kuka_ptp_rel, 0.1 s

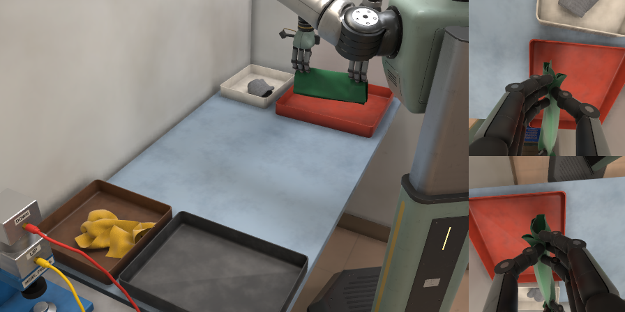R joints 109 -1 -108 101 -68 15 47, 431 70 195, 0 0 -100, -82 57 0, 0, tips 0 -13 143, 23 -4 144, 0 4 148, -23 -6 144. L joints 111 39 -120 100 -71 13 -66, 547 240 191, 0 0 -100, 82 -57 0, 2, tips 0 15 144, 23 0 145, 0 -4 148, -23 0 145. Torso joints 776. Base. Camera -1070 702 933, 82 -11 -56, -13 -99 0

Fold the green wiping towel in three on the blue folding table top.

R: PTP_REL {A1 -0.01, A2 0.07, A3 -0.01, A4 0.04, A5 0.02, A6 -0.01, A7 -0.03}
L: PTP_REL {A1 -0.01, A2 -0.07, A3 0.01, A4 -0.04, A5 -0.01, A6 0.01, A7 0.03}
L: GRIP(0.0)
SET_base({forward -0.3, left 0.2, turn_left -0.03})
